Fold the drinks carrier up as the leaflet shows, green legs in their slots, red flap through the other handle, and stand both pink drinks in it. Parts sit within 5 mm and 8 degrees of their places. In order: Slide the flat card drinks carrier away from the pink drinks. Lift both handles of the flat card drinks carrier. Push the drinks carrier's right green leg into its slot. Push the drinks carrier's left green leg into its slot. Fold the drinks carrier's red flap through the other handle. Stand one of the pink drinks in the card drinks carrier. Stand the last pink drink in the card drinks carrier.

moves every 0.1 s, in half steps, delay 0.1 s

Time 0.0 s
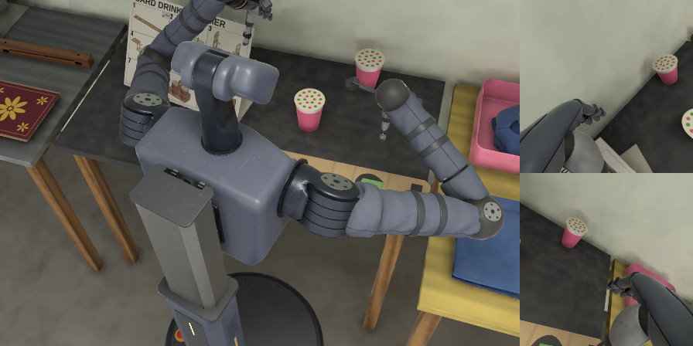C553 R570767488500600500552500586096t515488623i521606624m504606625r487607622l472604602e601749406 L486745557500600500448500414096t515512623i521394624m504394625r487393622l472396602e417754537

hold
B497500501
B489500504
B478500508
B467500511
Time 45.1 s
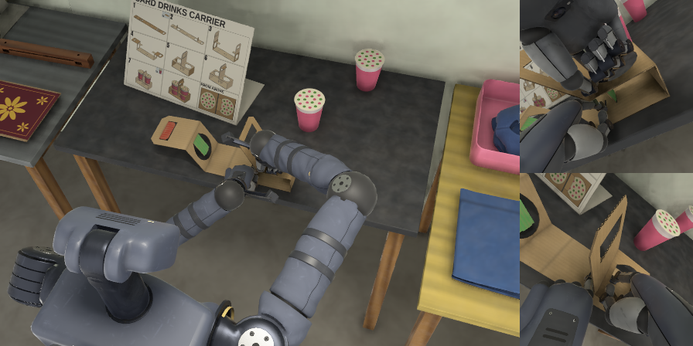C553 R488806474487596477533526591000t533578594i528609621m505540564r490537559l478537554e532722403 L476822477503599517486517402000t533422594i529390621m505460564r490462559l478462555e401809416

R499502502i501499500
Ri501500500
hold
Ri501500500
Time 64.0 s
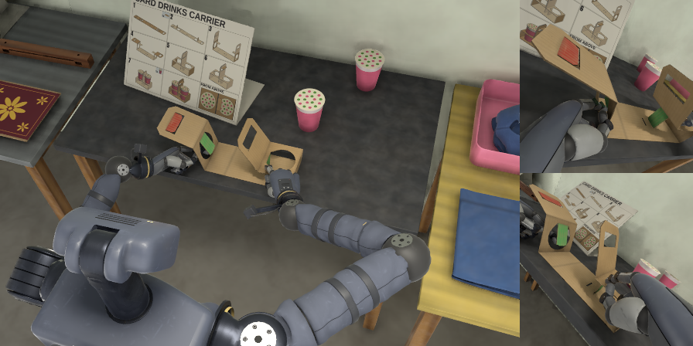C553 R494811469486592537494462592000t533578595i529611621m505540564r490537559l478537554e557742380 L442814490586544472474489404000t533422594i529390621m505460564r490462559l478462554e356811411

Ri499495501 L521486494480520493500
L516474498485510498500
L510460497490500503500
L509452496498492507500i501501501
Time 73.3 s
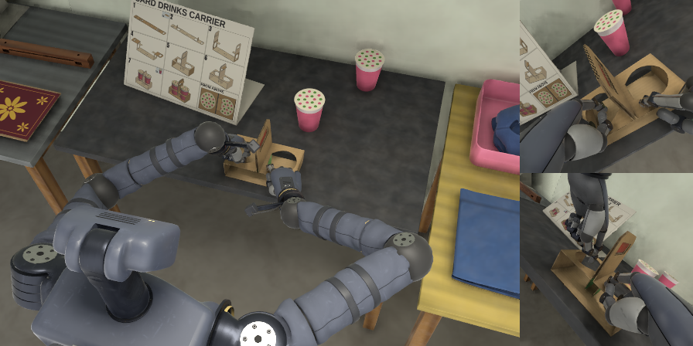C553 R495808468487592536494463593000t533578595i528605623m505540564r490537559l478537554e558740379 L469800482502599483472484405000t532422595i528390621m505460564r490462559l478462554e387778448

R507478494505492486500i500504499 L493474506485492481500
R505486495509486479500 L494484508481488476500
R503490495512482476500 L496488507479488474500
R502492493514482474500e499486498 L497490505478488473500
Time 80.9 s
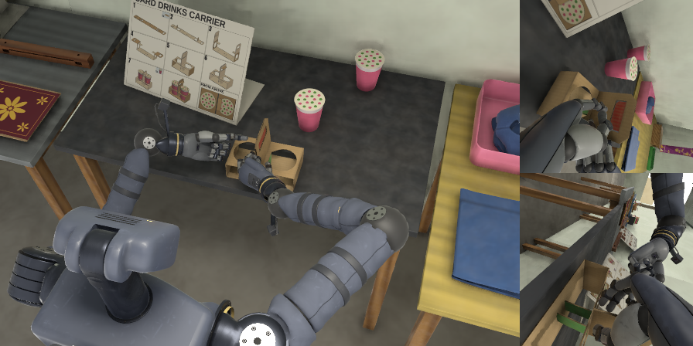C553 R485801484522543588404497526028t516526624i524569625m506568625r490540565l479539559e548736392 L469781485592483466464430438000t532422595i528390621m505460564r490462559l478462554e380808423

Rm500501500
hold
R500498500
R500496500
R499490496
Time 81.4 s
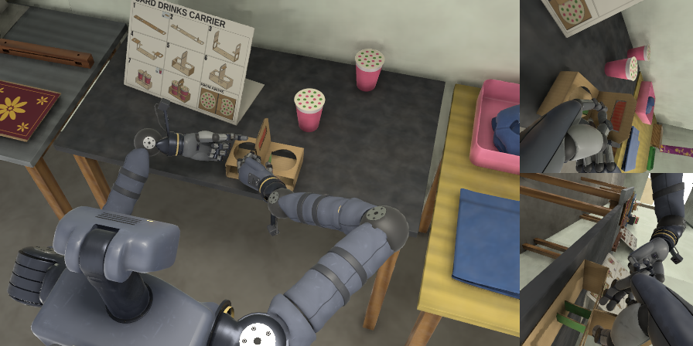C553 R485801484522543588404497526030t516525624i523570625m506569625r490540566l479540559e548736392 L469781485592483466464430438000t532422595i528390621m505460564r490462559l478462554e380808423

R497482490
R497480490
R498490494
R499498498
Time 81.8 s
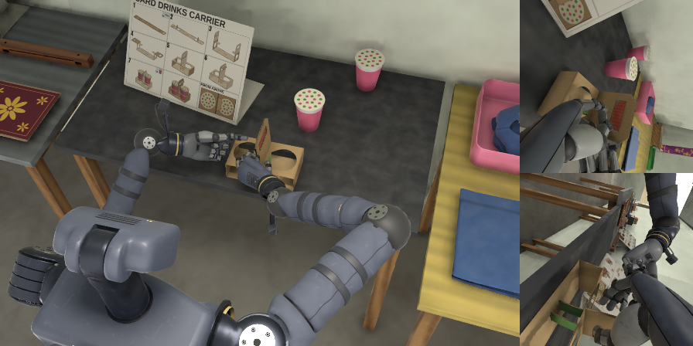C553 R484798483522542588404497526030t516525624i523570625m506569625r490540566l479540559e548734391 L469781485592483466464430438000t532422595i528390621m505460564r490462559l478462554e380808423

hold
hold
R501484502490496509500
R501468504480496520500
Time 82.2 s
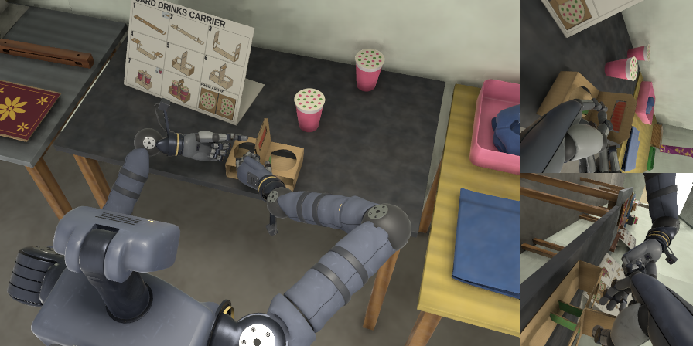C553 R484798483521544587403496526030t516525624i523570625m506569625r490540566l479540559e548733391 L469781485592483466464430438000t532422595i528390621m505460564r490462559l478462554e380808423

R503462505476496525500
R503464505473494524500
R506464507473494522500
R504464509473496522500
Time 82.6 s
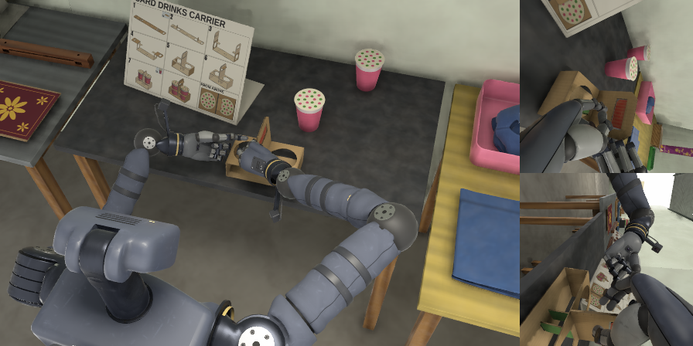C553 R484791484509562578404484524030t516525624i523570625m506569625r490540566l479540559e550728388 L469781485592483466464430438000t532422595i528390621m505460564r490462559l478462554e380808423

R503466512472496520500
R504466515471494516500
R507468519468492512500
R507468521468492512500
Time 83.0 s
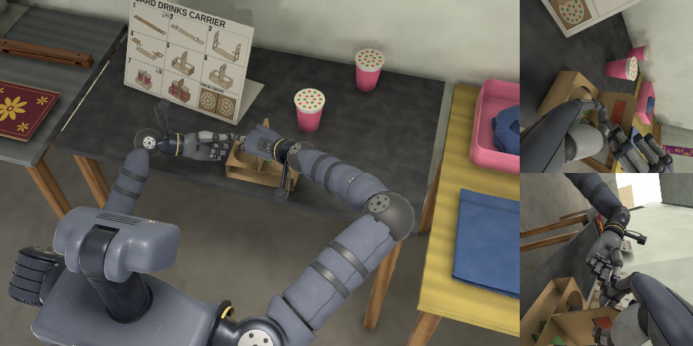C553 R485784486496578563406476524030t516525624i523570625m506569625r490540566l479540559e547720389 L469781485592483466464430438000t532422595i528390621m505460564r490462559l478462554e380808423

R505468519468492512500e467482525
R505472517468494512500
R505476519468494511500
R506482521469494506500 L502498499
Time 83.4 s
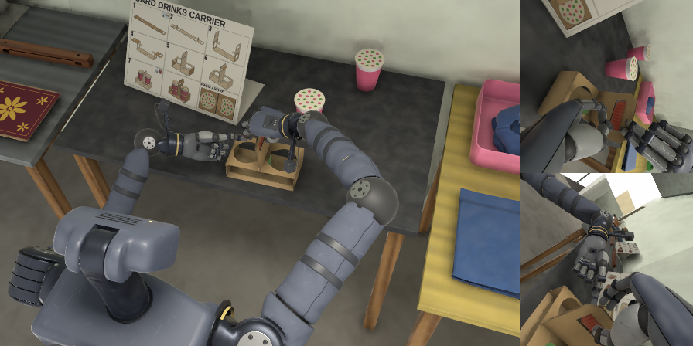C553 R486778489486590542407473526030t516525624i523570625m506569625r490540566l479540559e540715394 L469781485592483466464430438000t532422595i528390621m505460564r490462559l478462554e380808423

R504494522468494502500e452522546 L509500496500498500500e494500500
R504506522465494501500e449540550 L516500492500496500500e491502498
R506512523467496498500e437552553 L520500491500494500500e493502498
R506510521470496495500e429558554 L522500490499494498500e497502497
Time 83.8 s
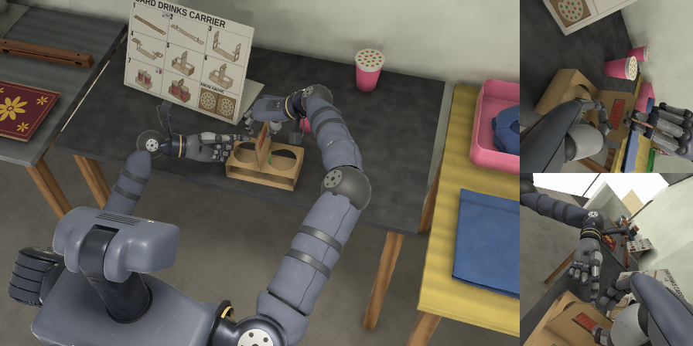C553 R487777493482596520407477527030t516525624i523570625m506569625r490540566l479540559e529719404 L471781484593483467465430437000t532422595i528390621m505460564r490462559l478462554e380808423

R503506512481498497500 L522500490500494500500
L523500492500494500500
L517498494
R502498499500500500500
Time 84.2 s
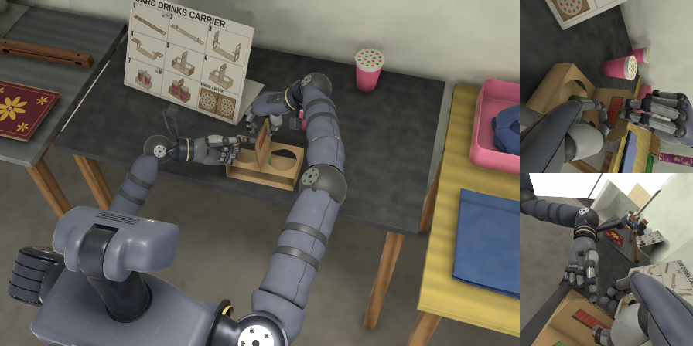C553 R487779495483598505406483529030t516525624i523570625m506569625r490540566l479540559e519727411 L477781483594483472468430436000t532422595i528390621m505460564r490462559l478462554e380809422

hold
R498500501
hold
hold
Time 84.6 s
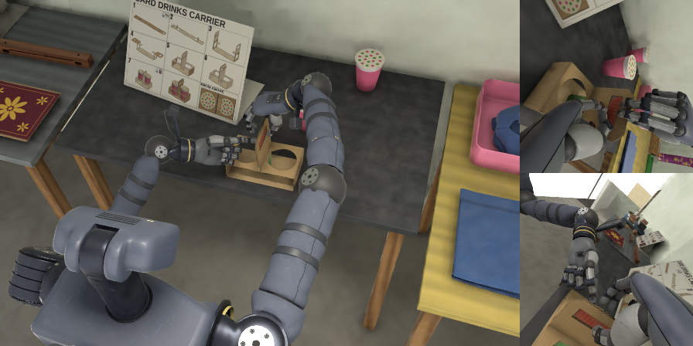C553 R487778495483598505406483529030t516525624i523570625m506569625r490540566l479540559e519727411 L477781483594483472468430436000t532422595i528390621m505460564r490462559l478462554e381809422

hold
hold
R498500501t499504500i500497500m500495500
hold
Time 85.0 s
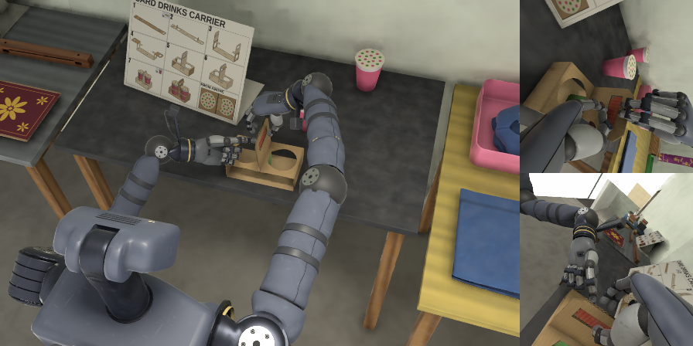C553 R487778495483598505406483529030t516525624i523570625m506569625r490540566l479540559e519727411 L477781483594483472468430436000t532422595i528390621m505460564r490462559l478462554e381809422

R500502500i500497500m500495500 L499500498
R502506499t500503500i500497500m500495500e506512500
R504510499t500503500i500497500m500495500
R507512496t500503500i500497500m500495500
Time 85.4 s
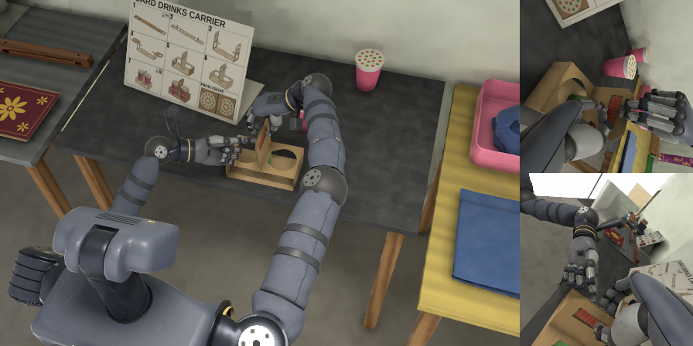C553 R488779495483598505406483529020t515529624i523566625m506562625r490540566l479540559e520728411 L477781482594483472468430436000t532422595i528390621m505460564r490462559l478462554e381809422

R503512497t500503501i500496501m500495500
R502510499t500503501m500495500
R500506500t500504500i500495500m500494500
Rt500506500i500493500m500494500
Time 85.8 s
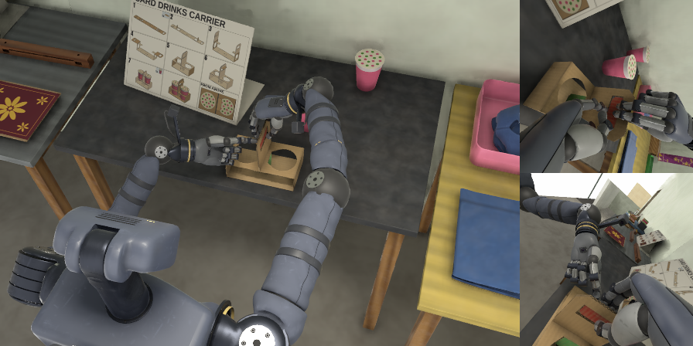C553 R488782495483598505406483529011t515533625i523562626m506556626r490540566l479540559e521730411 L477781482594483472468430436000t532422595i528390621m505460564r490462559l478462554e381809422

Rt500506500i500494500m500495500
Rt500505500i500494500
Rt500498499i500502499m500507499
R502498499t500492499i500509500m500514500
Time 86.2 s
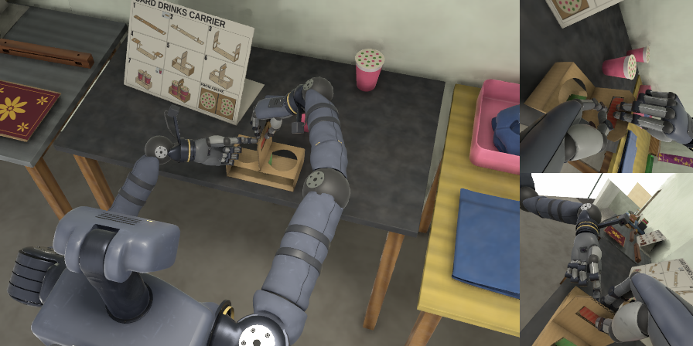C553 R488782495483598505406483529001t515537625i524554626m507552626r490540566l479540559e521730411 L477781482594483472468430436000t532422595i528390621m505460564r490462559l478462554e381809422

R504496501500502500500t500491499i501510501m499513499
Rt500494500i500506500m500506500
R502494499t500499500
R502490499m500498500
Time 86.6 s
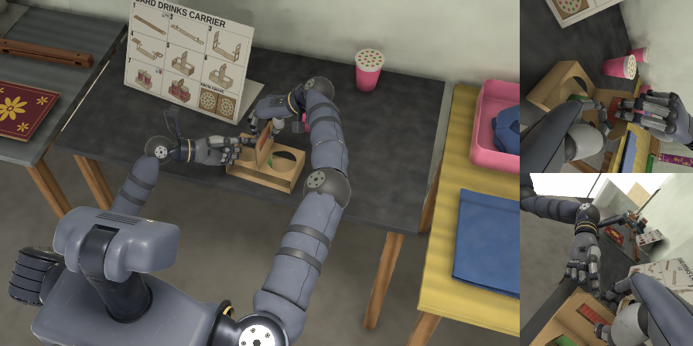C553 R489781495483598505406483530020t515529624i524564626m506565625r490540566l479540559e521729411 L477781482594483472468430436000t532422595i528390621m505460564r490462559l478462554e381809422

R502486499
R502486499
R500488500
hold
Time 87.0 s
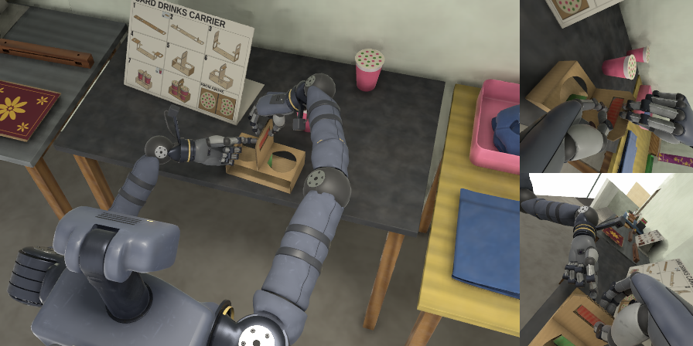C553 R489778495483598505406483530018t515530624i524564625m506563625r490540566l479540559e521728411 L477781482594483472468430436000t532422595i528390621m505460564r490462559l478462554e381809422

R499498498
hold
hold
R500500500t500504500i500496500m500496500
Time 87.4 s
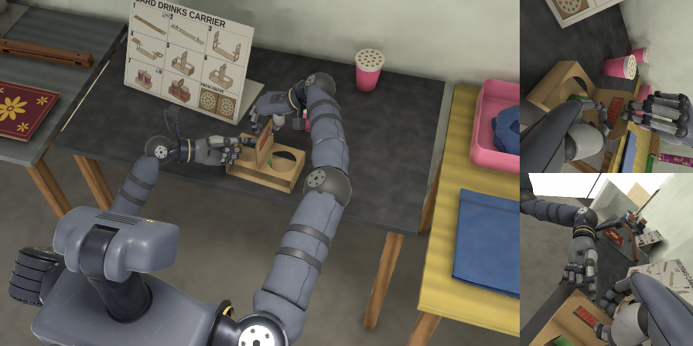C553 R489778495483598505406483529018t515530624i524564625m506563625r490540566l479540559e521728411 L477781482594483472468430436000t532422595i528390621m505460564r490462559l478462554e381809422

Ri500495500m500495500
Rt500504500i500495500m500495500
Rt500504500i500495500m500495500
Rt500504500i500495500m500495500
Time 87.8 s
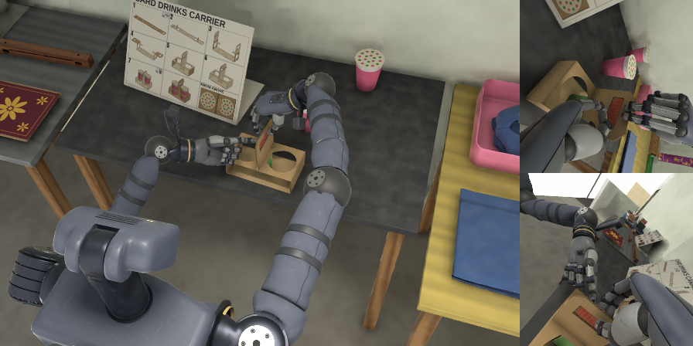C553 R489778495483598505406483530009t515534624i524559625m506558625r490540566l479540559e521728411 L477781482594483472468430436000t532422595i528390621m505460564r490462559l478462554e381809422

Rt500504500i500495500m500495500
Rt500504500i500494500m500495500
Rt500501500i500499500m500499500
Rt501512496i498494497m500495497r500500499l500500499
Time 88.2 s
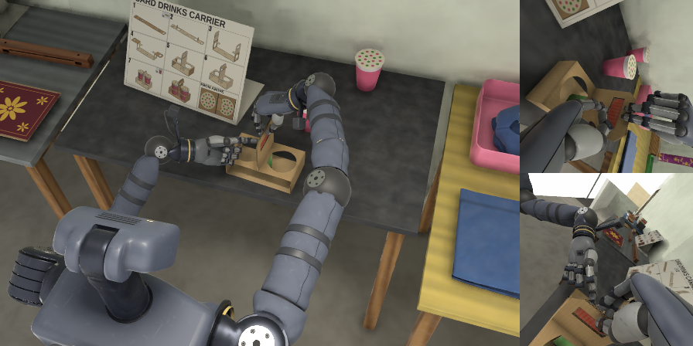C553 R489778495483598505406483530002t515537625i524554626m506553626r490540566l479540559e521728411 L477781482594483472468430436000t532422595i528390621m505460564r490462559l478462554e381809422

Rt502523490i497489495m499491494r500500497l500500497
Rt504530485i497485493m499487492l501500497
R500504500r500500497
R500506500i496485493m498485492r500500497l501501498
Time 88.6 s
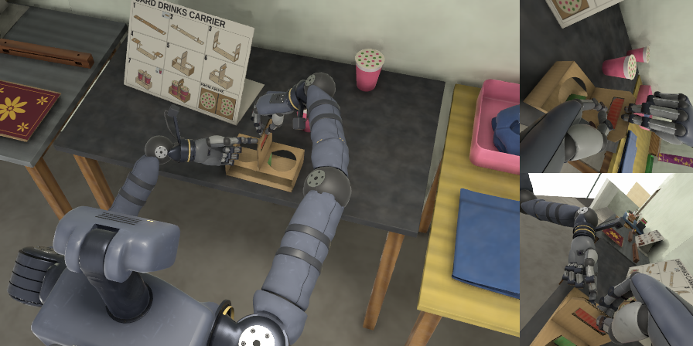C553 R489778495483598505406483530000t515540624i524553625m507553625r490540563l479540557e521728411 L477781482594483472468430436000t532422595i528390621m505460564r490462559l478462554e381809422

R500510500l500500498
R500514500r500500497l500500498
R500518500t503527487r500501497l500500498
R501522502
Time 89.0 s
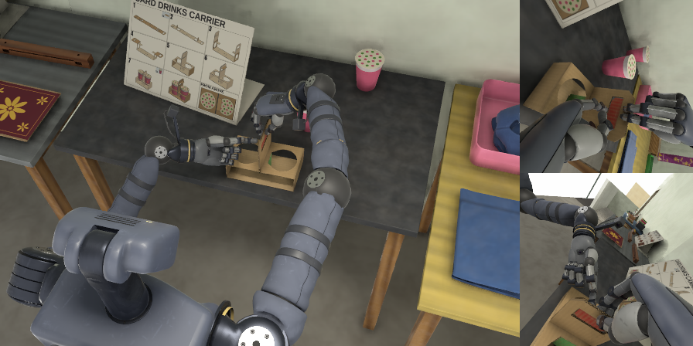C553 R489778495483598506406482530000t516540623i525553625m508553625r490540560l479540554e521728411 L477781482594483472468430436000t532422595i528390621m505460564r490462559l478462554e381809422

Rm497484491r500501498l500501498
hold
hold
R501522502t504527487r500501499l500501499 L513500501e499498504
R499522502 L522500496499500498500e500498506
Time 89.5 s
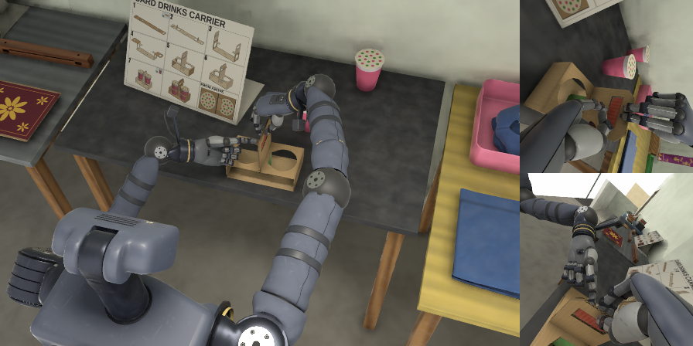C553 R489778495483598506406482530000t516540623i525553625m508553625r490541557l478541552e521729411 L476781482594483472468430436000t532422595i528390621m505460564r490462559l478462554e381809422

R497522503 L526502495498500492500e502500499
Rr499501499 L524504496495500487500e504504493
R498522501 L520504497493500479500e501508487
L514504498492500471500e496510486
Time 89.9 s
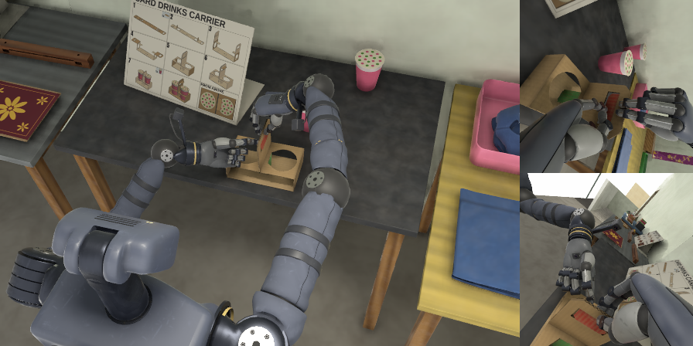C553 R488778495483598506406482530000t516540623i524553625m508553625r490542557l478542551e521729411 L481780481594479472465431436000t532422595i528390621m505460564r490462559l478462554e381809422

L512506499491502465500i501501500e494510485
L516504498489502464500i501501501e500510485
R496522501t504529486m497487493 L518498497489504464500i501502501e512510484
L515494496491504465500e525510483
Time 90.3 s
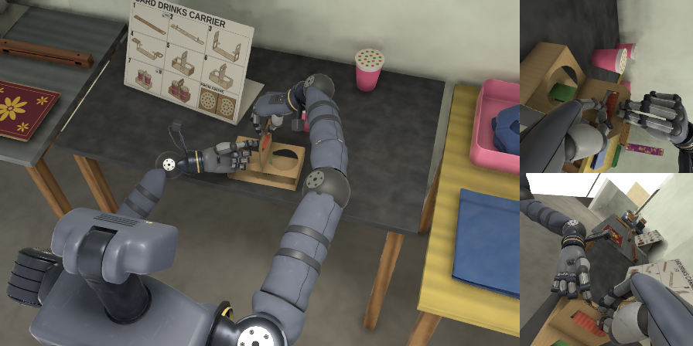C553 R489778495484598506406483530000t515539624i524551624m507552625r490543556l478542551e521728411 L481781481586455476451436441000t532422595i529388620m505460564r490462559l478462554e379811418

L514486496493504467500e527510485
L509480496494504470500i500505502e528506489
L507476496497506474500i501507503e527504491
L508474498500506477500i502508503e528502495
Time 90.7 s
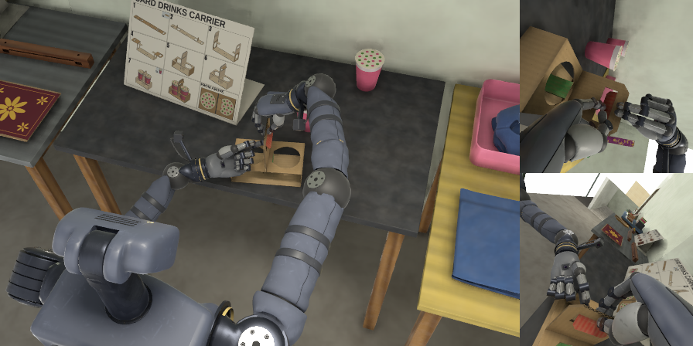C553 R490779495484598506406483530000t513538624i524550624m509552625r490543556l478542551e521728411 L481780481576437481439443445000t532422595i528383619m505460564r490462559l478462554e380814415

L508476498502506483500i502513505
Li502515506
Li503516507
Li503517507
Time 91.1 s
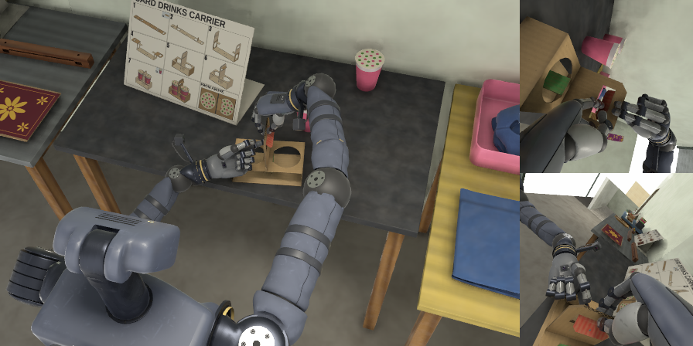C553 R490779495484598506406483530000t513538624i524550624m509552625r490543556l478542551e521728411 L481779481571432483435446447000t532422595i527381617m505460564r490462559l478462554e382814414

L507480496507504494500i503518507
L509486494509504504500i504516506e492488519
L511494493512504515500i504517506e474480534
L509496494514504523500i503518506e465472542
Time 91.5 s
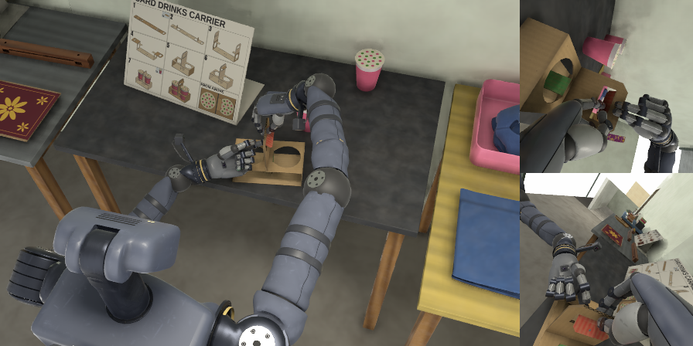C553 R490779495484598506406482530000t513539623i524550624m509552625r490543556l478542551e521728411 L481779481573434482437444446000t532422595i529383618m505460564r490462559l478462554e380813416

L505496495515504527500i501519506
L501494496514504529500i499518505
L501494498512504532500i499515504
L500492500513504534500
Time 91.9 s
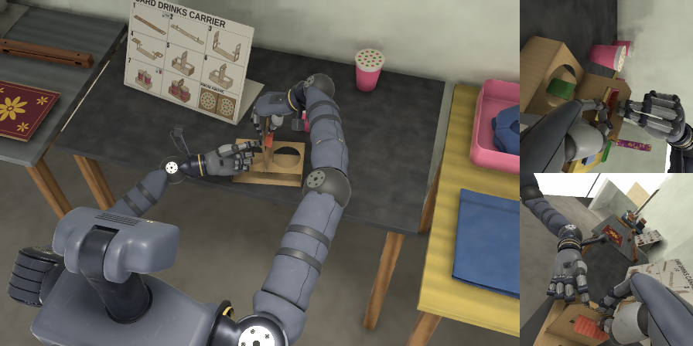C553 R489779495484598506406482530000t513539623i524550624m509553625r490543556l478542551e521728411 L482781480585453477449437442000t532422595i532395623m505460564r490462559l478462554e370806425

L501494502512502532500i499510502
L499496502507502519500i499507501
Li499504501
Li499501500
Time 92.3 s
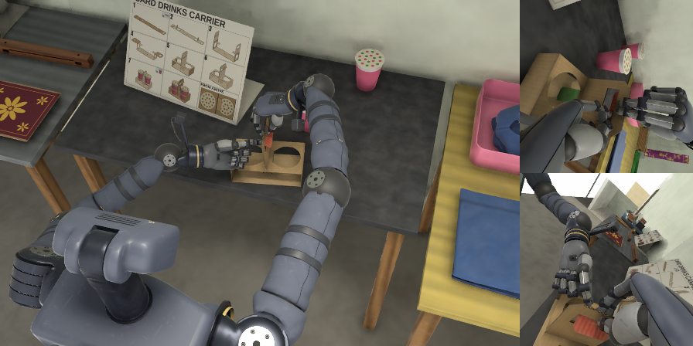C553 R489779495483598506406482530000t513539623i524550624m509553625r490543556l478542551e521728411 L482781480593474473462431438000t532422595i531404625m505460564r490462559l478462554e364796434

Li499499500
R498520499498496499500 L502502501501498502500i499497499
R502522499498486499500 L503500503502486506500i499495499
R506524500498478501500 L501498504502476508500i499489497
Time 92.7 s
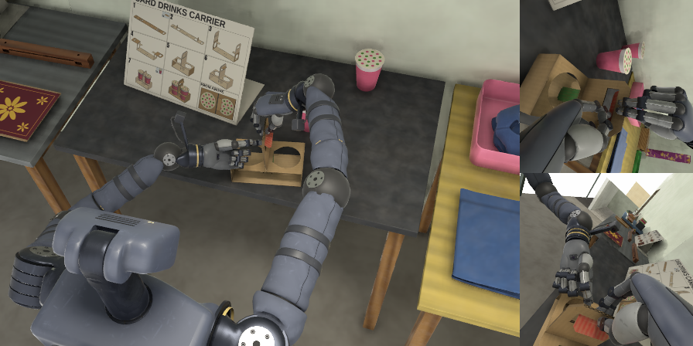C553 R489779495484598506406483529000t513539623i524550624m509553625r490543556l478542551e520729411 L482780480593475473463431437000t532422595i529403625m505460564r490462559l478462554e364796434

R506526500498480501500e410572536 L503498503502478506500i500489497
R503526497498488499500e426558525 L511502501501486504500
R501526498 L511502503501492502500
R503530497
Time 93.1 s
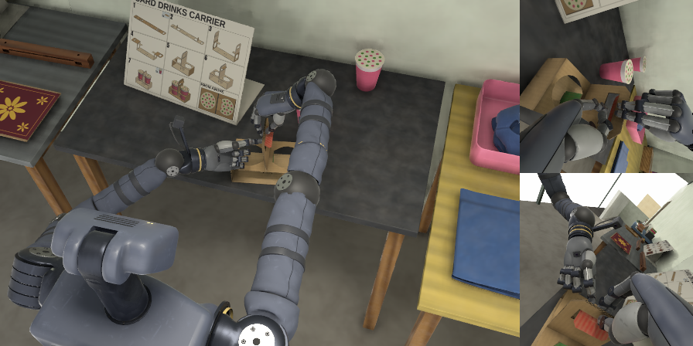C553 R489779495483598504403482517000t514541623i524553625m509554625r490543556l478542551e506739417 L483780481597479486476431432000t532422595i529391622m505460564r490462559l478462554e364798433

Re506510498 Le499498502
R501530498e508506498
Re508506498
hold
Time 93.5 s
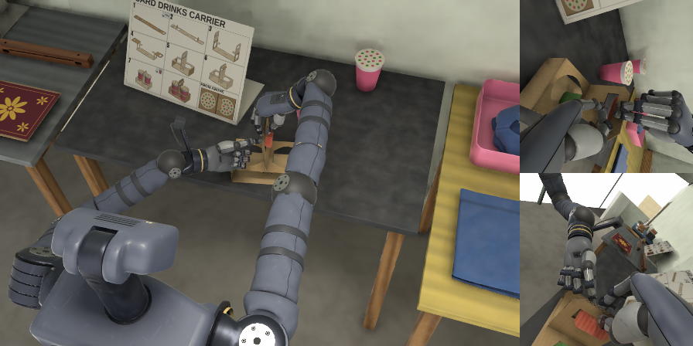C553 R490779495483598504403482517000t514542623i524553625m509554625r490543556l478542551e506739417 L484780481597479488477431431000t532422595i529391621m505460564r490462559l478462554e365798433

hold
hold
hold
L504504507
hold
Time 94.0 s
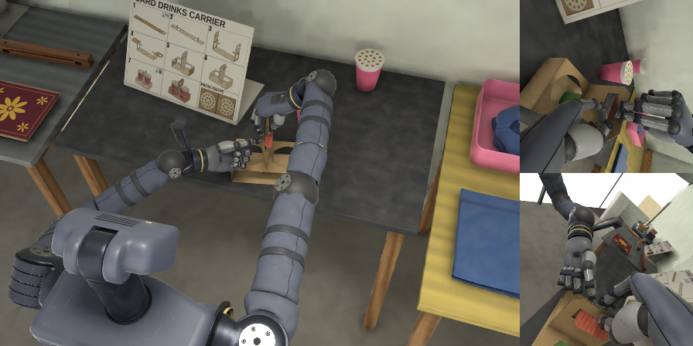C553 R490779495483598504403482517000t514542622i524553625m509554625r490543556l478542551e506739417 L484780481597479488477431431000t532422595i529391621m505460564r490462559l478462554e365798433

hold
hold
L511502501
L517504502
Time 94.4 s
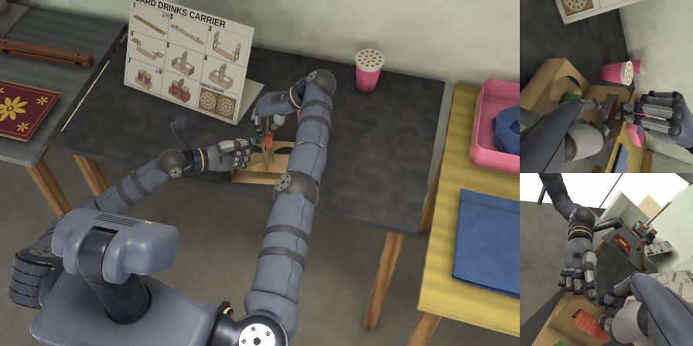C553 R490779495483598504403482517000t514542622i524553625m509554625r490543556l478542551e506739417 L484780481597479488477431431000t532422595i529391621m505460564r490462559l478462554e365798433

L519502501
L517500502
L515498502499500498500
L513496503499500496500
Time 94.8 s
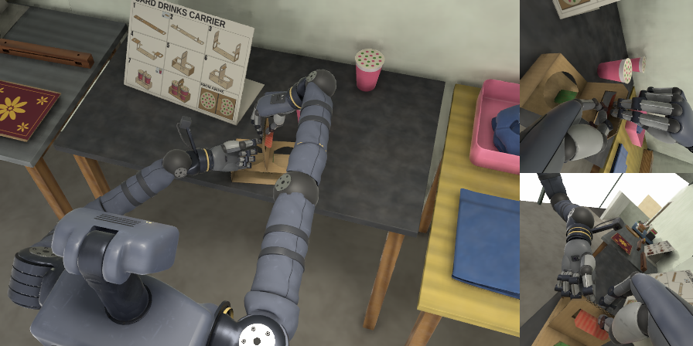C553 R490779495483598504403482517000t514542622i524553625m509554625r490543556l478542551e506739417 L488780481597479488477431431000t532422595i529390621m505460564r490462559l478462554e368798433

L511492501499500496500
L513490501499500496500
L515488500500500494500i501502501
L516486500500502492500i502504502
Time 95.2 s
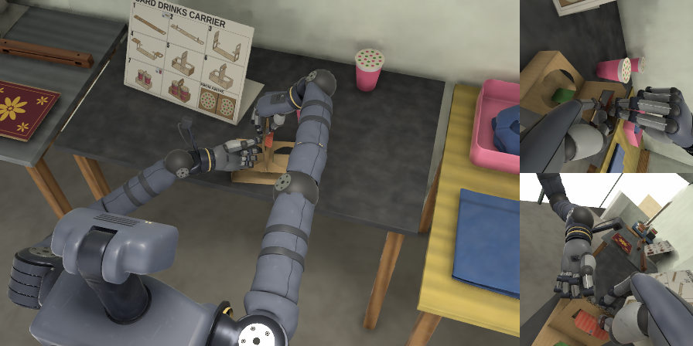C553 R490779495483598504403482517000t514542622i524553625m509554625r490543556l478542551e506739417 L488779481597477489476431432000t532422595i527387620m505460564r490462559l478462554e370799433

L518484499
L518482499502502493500
L516484500i503507503
Li504508503
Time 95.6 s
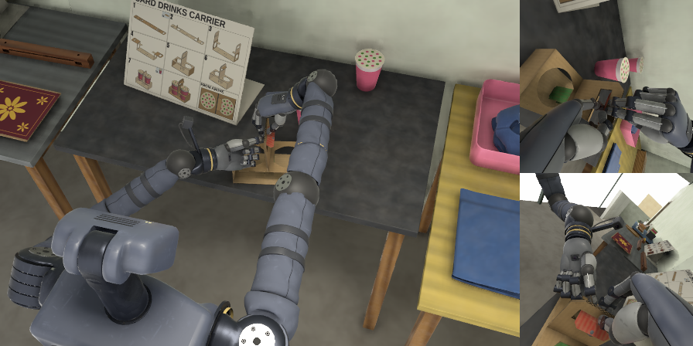C553 R490779495483598504403483517000t514541623i524553625m509554625r490543556l478542551e507739417 L490777481596475491476430433000t532422594i525384619m505460564r490462559l478462554e372800432

Li504509504
Lt501501500i504510504
L512490499504504493500i505511504
L512490499504502484500i505513504
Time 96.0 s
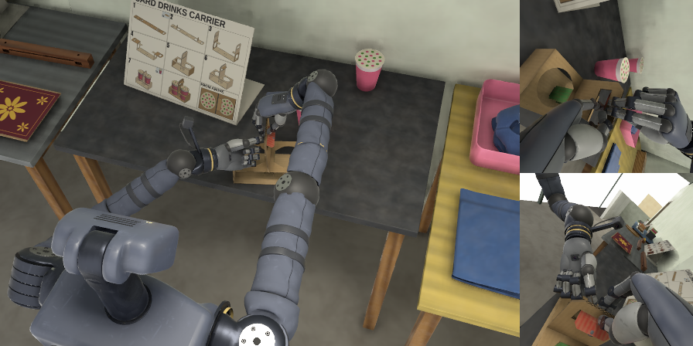C553 R490779495483598504403483517000t514541623i524553625m509554625r490543556l478542551e507739417 L490777481596475491476430433000t532422594i525385619m505460564r490462559l478462554e372800432

L510488499504502474500
L510488497503500470500t500500501i505513504
L508488498503500472500i506513504
L508486498503500472500
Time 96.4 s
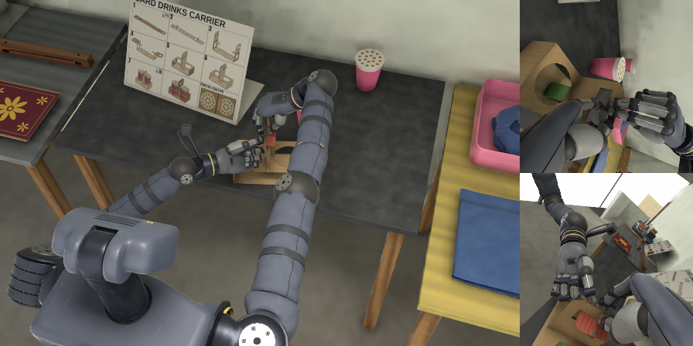C553 R490779495483598504403483517000t514541623i524553625m509554625r490543556l478542551e507739417 L490778481592462494468433433000t533422594i527387620m505460564r490462559l478462554e373804428

L508486498503502470500i506513504
L506484498505502470500
L504484499505502472500i504513505
L504482501
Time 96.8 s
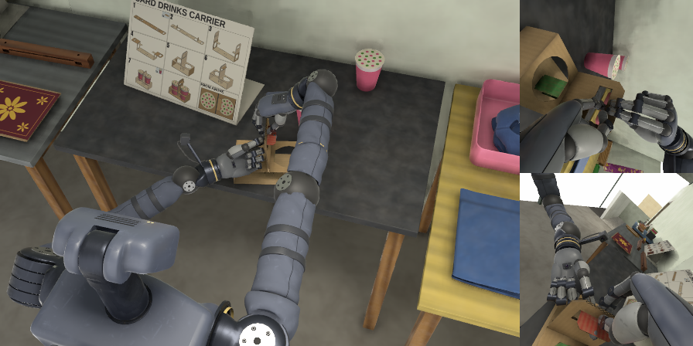C553 R490779495483598504403483517000t514542622i524553625m509554625r490543556l478542551e507739417 L490777481586448495458438434000t533422595i530388620m505460564r490462559l478462554e372805427

L504482501504500491500i503514505
Li503513504
Li503511503
Li502510503
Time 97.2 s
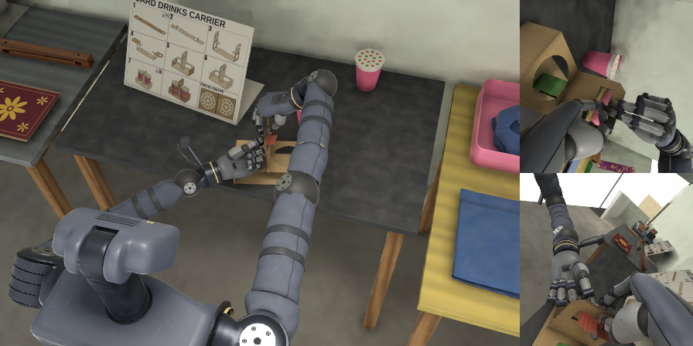C553 R490779495483598504403482517000t514542622i524553625m509554625r490543556l478542551e507739417 L489778481582443496455439435000t533422595i530391622m505460564r490462559l478462554e370803429

L505478497
L505476497
L508476498
Li502510503
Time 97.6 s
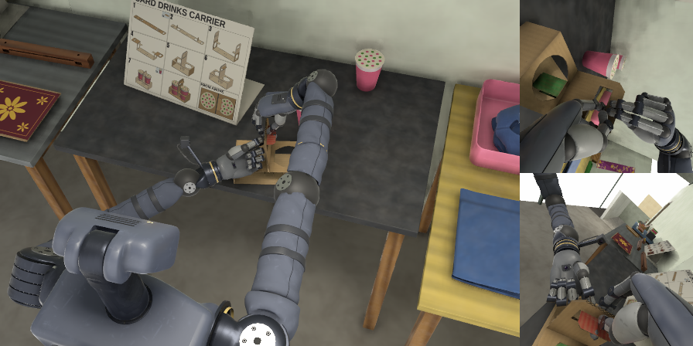C553 R490779495483598504403482517000t514542622i524553625m509554625r490543556l478542551e507739417 L489777481582443496455439435000t533422595i530390622m505460564r490462559l478462554e370803429

L506486498508500498500
L503494497508500500500
L501502498507500502500
L499506498505500505500i502509502
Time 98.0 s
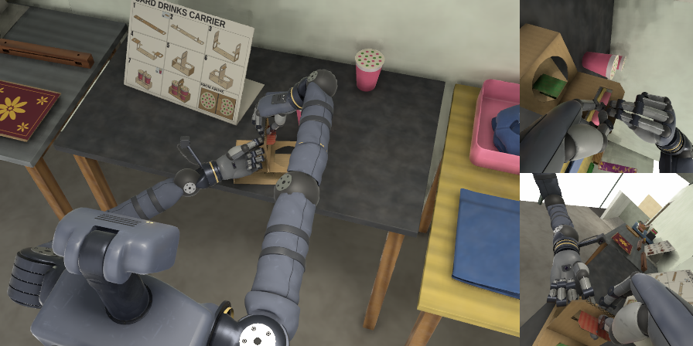C553 R490779495483598504403482517000t514542622i524553625m509554625r490543556l478542551e506739417 L489778481583445495456440433000t533422595i530391622m505460564r490462559l478462554e371804428

L491506498505500517500
L478504502504500530500i500507501
L462502506502500532500i500504501
L457502509504500530500i500503500
